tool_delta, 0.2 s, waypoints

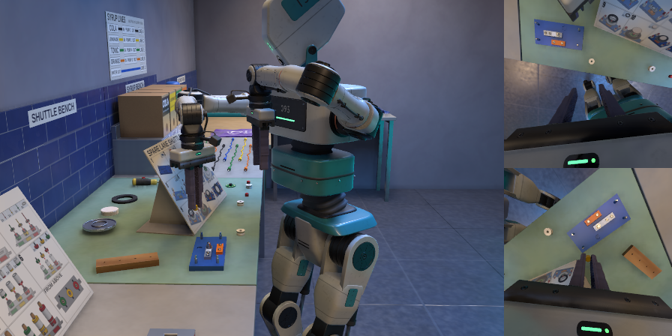R -166 437 1324, 1 100 1, -69 1 -72, 12. L 23 337 1398, 1 100 0, -29 0 96, 54. Base. Camera 565, 0 24 97, 100 1 0

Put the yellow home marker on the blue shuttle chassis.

R529520537499501493488 L500500500500500500500 B500500500
